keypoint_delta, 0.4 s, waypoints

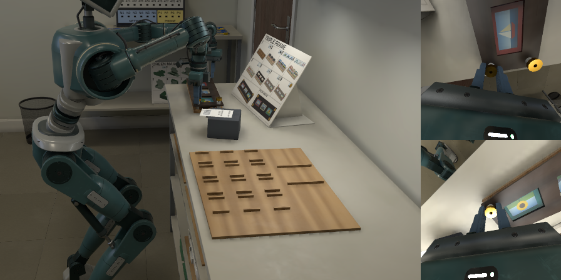R -34 657 1961, 0 100 0, 25 0 97, 24. L 10 657 2316, 0 100 0, -96 0 28, 24. Base. Camera 1513, 1 39 92, 100 -3 0

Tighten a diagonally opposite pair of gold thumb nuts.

R499498499478500525524500474 L499500499527500522474500478 B500500500
